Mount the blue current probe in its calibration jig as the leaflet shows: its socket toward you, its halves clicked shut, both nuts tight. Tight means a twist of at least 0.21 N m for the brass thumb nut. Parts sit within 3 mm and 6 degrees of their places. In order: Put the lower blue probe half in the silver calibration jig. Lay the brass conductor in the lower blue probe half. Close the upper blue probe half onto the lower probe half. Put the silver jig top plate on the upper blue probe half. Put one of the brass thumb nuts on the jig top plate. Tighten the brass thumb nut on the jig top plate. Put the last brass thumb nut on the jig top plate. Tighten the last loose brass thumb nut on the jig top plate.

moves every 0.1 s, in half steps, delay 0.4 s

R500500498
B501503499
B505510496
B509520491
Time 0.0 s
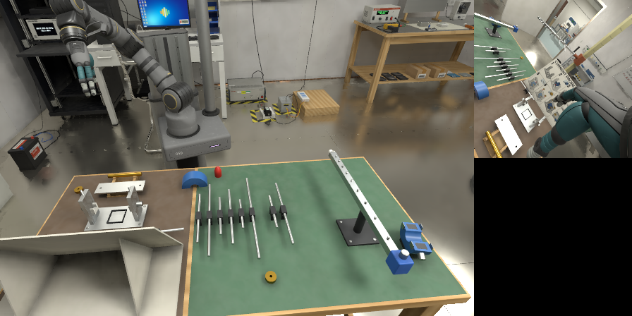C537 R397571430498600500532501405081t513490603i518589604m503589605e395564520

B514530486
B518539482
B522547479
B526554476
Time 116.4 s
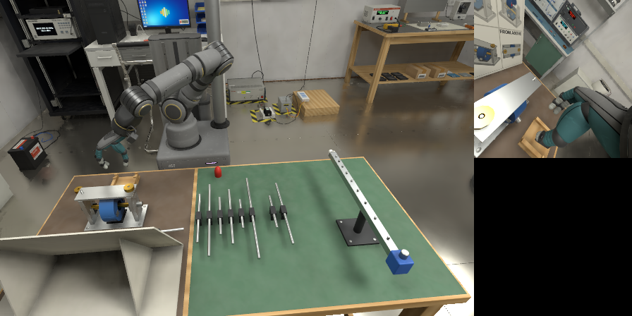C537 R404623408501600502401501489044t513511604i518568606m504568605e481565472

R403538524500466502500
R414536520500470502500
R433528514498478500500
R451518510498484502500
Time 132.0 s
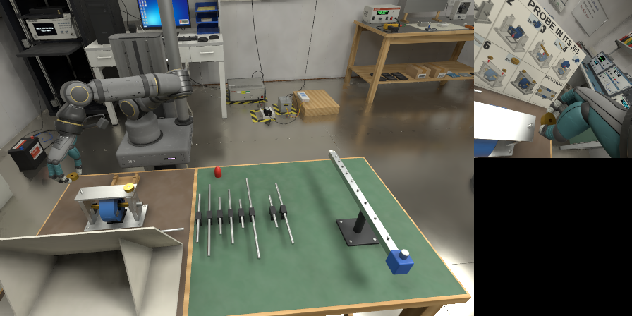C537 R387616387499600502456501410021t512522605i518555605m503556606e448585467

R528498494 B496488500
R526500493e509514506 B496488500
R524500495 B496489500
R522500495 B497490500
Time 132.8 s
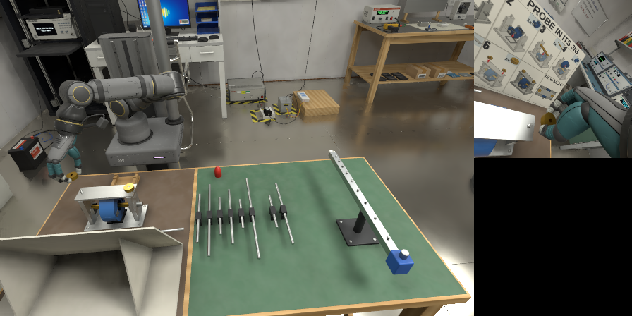C537 R386616387499600502456501410021t512522605i518555605m503556606e439589473

R513498497 B498494500
R511498498 B498495500
R507498497 B499496500
R504500499 B499497500
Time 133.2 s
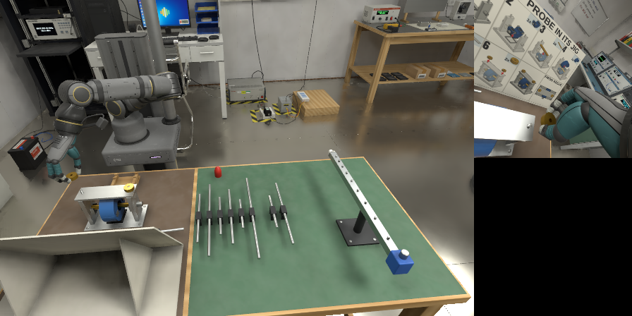C537 R386616387499600502456501410021t512522605i518555605m503556606e437589474

R503500497
R500500498
hold
hold
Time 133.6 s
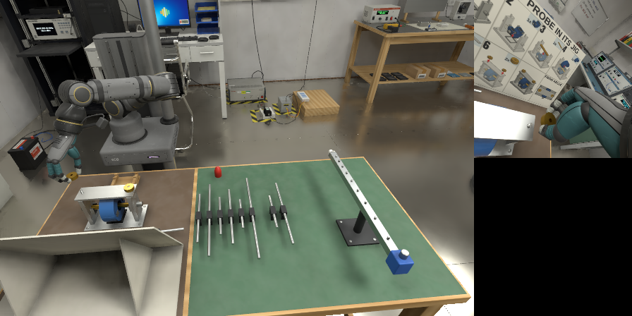C537 R386616387499600502456501410021t512522605i518555605m503556606e435590476

hold
R498500500500496500500
R500500500500488500500e494478509
R500502498500478500500e486460515
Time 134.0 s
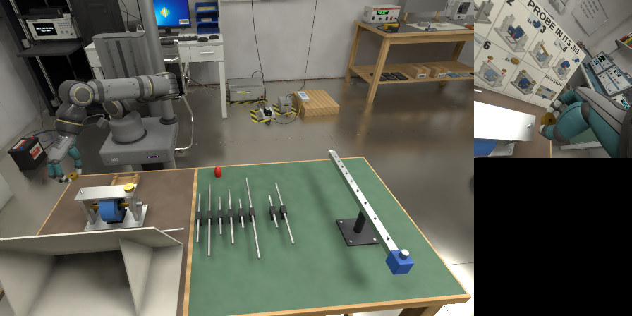C537 R387616387499600502456501410021t512522605i518555605m503556606e435590476

R502502498500470500500
R502504498500464500500
R504504499500462500500
R504504499500460498500
R505504497498462498500
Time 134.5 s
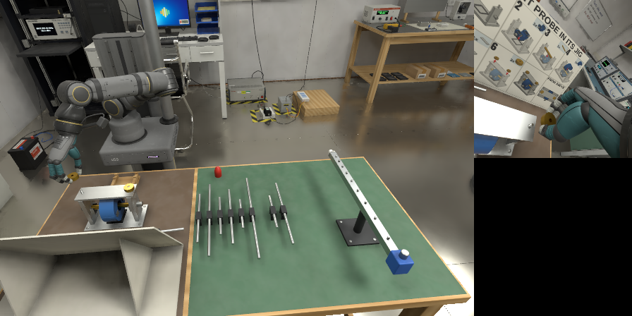C537 R387616387498600502465501406021t512522605i518555605m503556606e434586477

R502508498498464500500
R502514498500468500500
R500516500500476500500
R500514498500486498500
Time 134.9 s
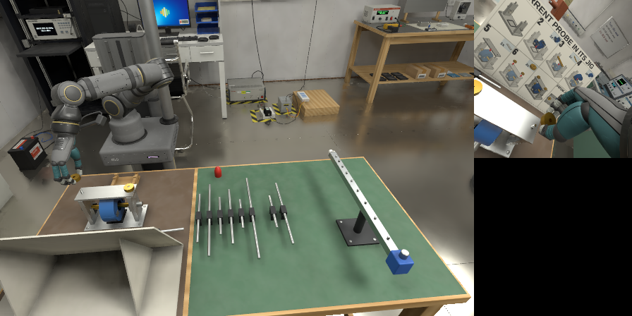C537 R388617386499600501491501400021t512522605i518555605m503556606e429577479

R498508500
R498504500e503504497
R498500500
hold
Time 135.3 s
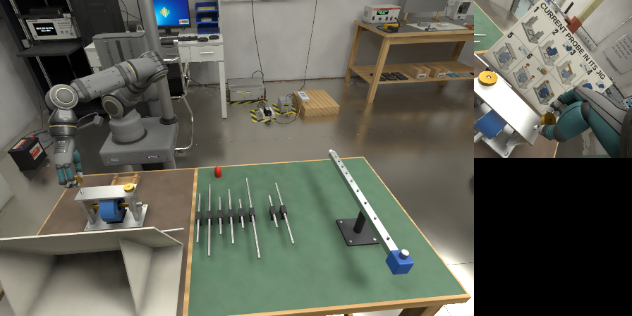C537 R389620386498600501507501400021t512522605i518555605m503556606e426574479

hold
R498502500t501508498m500496498
R498506500
R496510499
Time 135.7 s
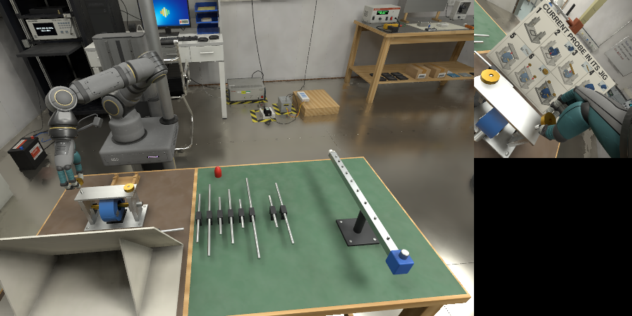C537 R389621386499600501508501400021t512522605i518555605m503556606e426574478

R496512499t501510497i500494498
R496512499t501512497i500492498m500496498
R496512499t501513497m500495498
R496512499t501515496i499491497
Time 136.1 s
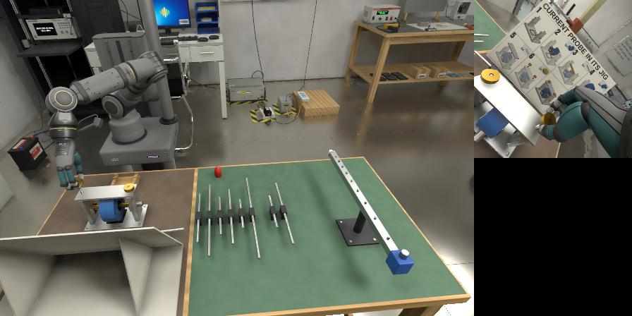C537 R389622386499600501508501400021t513521605i518555605m503556605e426574478

R496512499m501494498
R498512500t501514496m501495498
R498510498
R498512498
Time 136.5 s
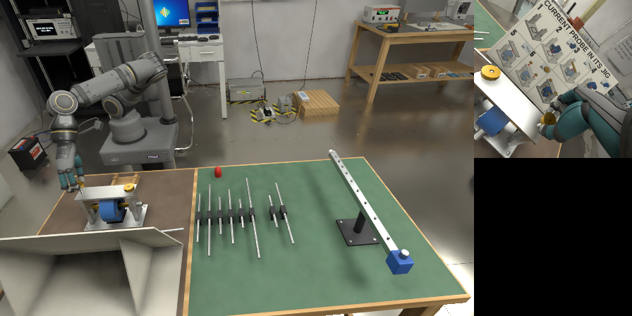C537 R388624386499600501508501400021t513522604i518555605m503556605e425574478

R498512500
R498512500
R498510500t501516495i500490497
Rm500494498
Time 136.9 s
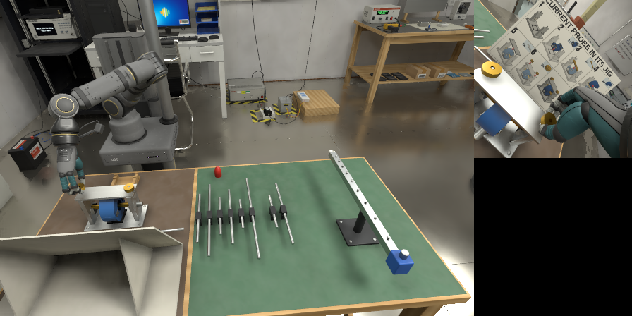C537 R388626386499600501508501400020t513522604i518554605m503556605e425574477

hold
hold
R498500498500528500500e525528506
R497500497500560500500
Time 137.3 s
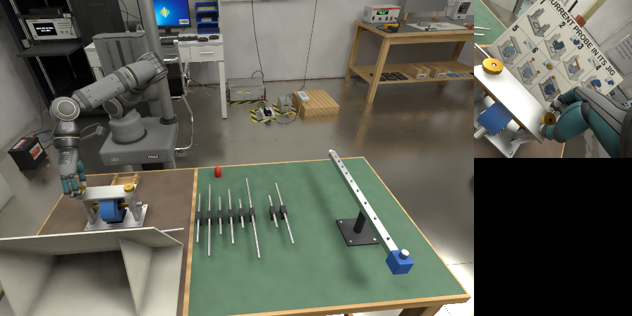C537 R388628386499600501508501400020t513522604i519554605m503555605e426574477

R497500497502592502500
R497500497502608500500e547584500
R497500497500616500500e528564492
R497500497500620500500e507534479
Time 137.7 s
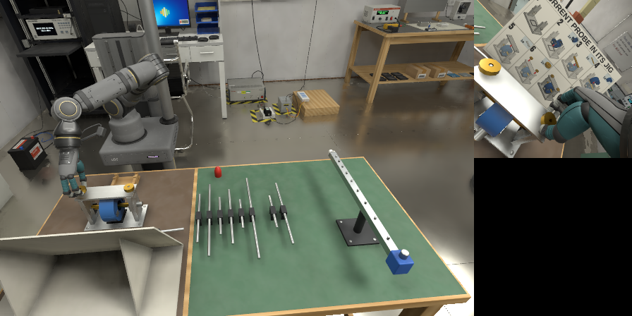C537 R388628386499600501499501400020t513522604i519554605m503555605e427575478

R497500497500622502500e489510465
R496500499500622502500e476504443
R496500499498622502500e463508426
R496500499498618500500t501511497i499493498m501496499e450508413
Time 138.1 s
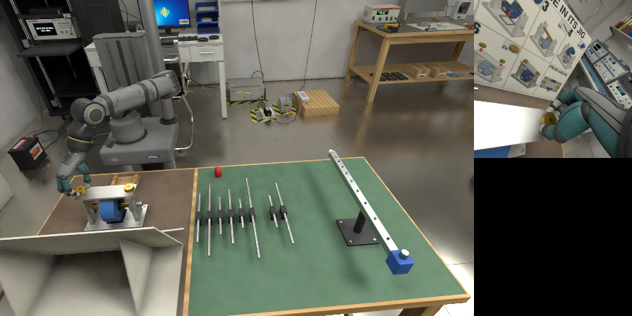C537 R388628386500600503430502428020t513522604i519554605m503555605e435590477

R496500499500600500500t500504499i499498499m500499499
R496500499500572500500t500499500i500501500m500501500e451496442
R498500500500516500500t501499500i500501500
R498500498498460498500t501498500i500502500m500502500
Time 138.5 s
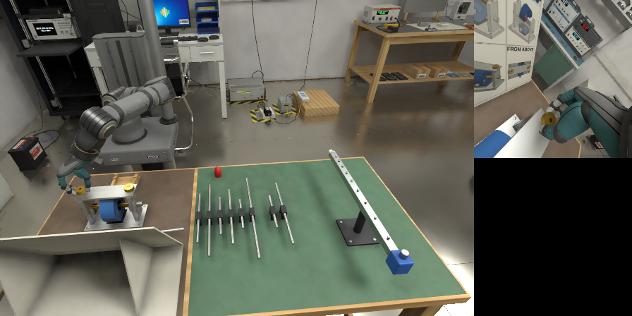C537 R388628386501600502401501488020t512522604i519554605m503556605e432591469

R500500500500416498500t501498500i500502500m500502500
R500498500500394500500t500495500i500506500m500505500
R500498502500382500500t500496500i500506500m500505500
R500498502498380500500i499505500
